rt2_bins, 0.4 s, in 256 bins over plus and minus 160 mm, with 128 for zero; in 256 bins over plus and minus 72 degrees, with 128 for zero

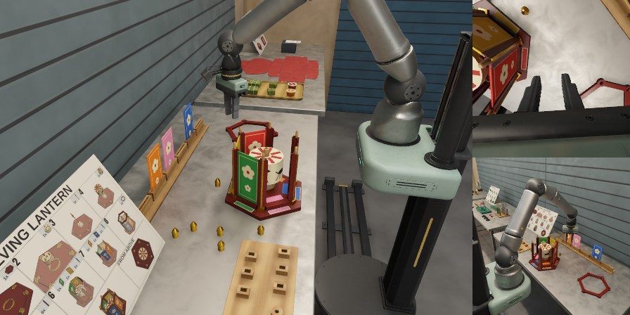R 559 54 1036, -1 0 -100, 75 -67 -1, 28. Base. Camera 318 1108 1514, 18 -84 -52, -98 -21 0

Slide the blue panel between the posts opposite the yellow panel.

0 201 82 129 128 129 164 190 128 128 128
